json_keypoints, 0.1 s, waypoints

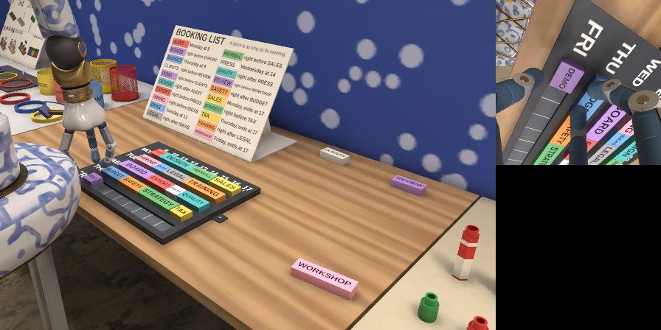R 346 159 62, 10 -1 -100, 100 0 10, 40, tips 0 -47 147, 16 10 146, -16 9 147. Base. Camera -108 -722 514, 66 61 -44, 68 -73 1
{"arm": {"points": [333.8, 160.6, 181.8, 315.6, 159.6, 59.5, 375.6, 159.3, 65.4], "thumb": [0.0, -46.7, 147.0], "index": [16.3, 9.8, 146.5], "middle": [-16.2, 9.3, 146.7]}, "base": [0.0, 0.0, 0.000]}

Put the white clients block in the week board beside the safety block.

{"arm": {"points": [334.0, 162.3, 192.6, 315.6, 159.7, 70.3, 375.6, 159.5, 76.2], "thumb": [0.0, -46.7, 147.1], "index": [15.7, 9.8, 146.5], "middle": [-16.3, 9.3, 146.7]}, "base": [0.1, 0.1, 0.000]}
